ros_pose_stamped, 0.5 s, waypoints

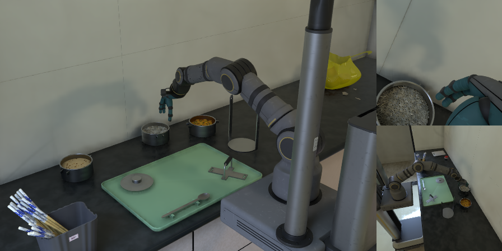R 699 -28 121, 5 15 -99, 96 -29 0, 69, tips 13 -1 104, 20 80 105, 5 80 105. Base. Camera -565 920 819, 69 -58 -43, -64 -76 -1
pose: {position: {x: 0.6985, y: -0.0275, z: 0.1214}, orientation: {x: -0.800, y: -0.595, z: -0.062, w: 0.044}}
gripper: {position: 0.0690}
thumb: {thumb_x: 0.0127, thumb_y: -0.0014, thumb_z: 0.1043}
index: {index_x: 0.0198, index_y: 0.0803, index_z: 0.1054}
middle: {middle_x: 0.0052, middle_y: 0.0801, middle_z: 0.1052}
base: {forward: 0.0000, left: 0.0000, turn_left: 0.000}

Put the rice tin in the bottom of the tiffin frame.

pose: {position: {x: 0.7423, y: -0.0020, z: 0.0884}, orientation: {x: -0.808, y: -0.583, z: -0.073, w: 0.045}}
gripper: {position: 0.0693}
thumb: {thumb_x: 0.0128, thumb_y: -0.0019, thumb_z: 0.1041}
index: {index_x: 0.0198, index_y: 0.0804, index_z: 0.1054}
middle: {middle_x: 0.0052, middle_y: 0.0800, middle_z: 0.1052}
base: {forward: 0.0000, left: 0.0001, turn_left: 0.000}
